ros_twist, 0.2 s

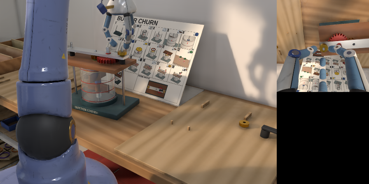R 471 167 241, 0 0 -100, 42 91 0, 37, tips 0 -27 147, 23 13 147, -23 13 146. Base. Camera -228 -477 475, 71 59 -39, 64 -77 -1

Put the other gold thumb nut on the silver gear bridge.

twist: {linear: {x: 0.037, y: -0.106, z: 0.035}, angular: {x: 0.00, y: 0.00, z: 0.27}}
gripper: {position: 0.037}
thumb: {thumb_x: 0.000, thumb_y: 0.000, thumb_z: 0.000}
index: {index_x: 0.000, index_y: 0.000, index_z: 0.000}
middle: {middle_x: 0.000, middle_y: 0.000, middle_z: 0.000}
cmd_vel: {linear: {x: 0.000, y: 0.000}, angular: {z: 0.00}}
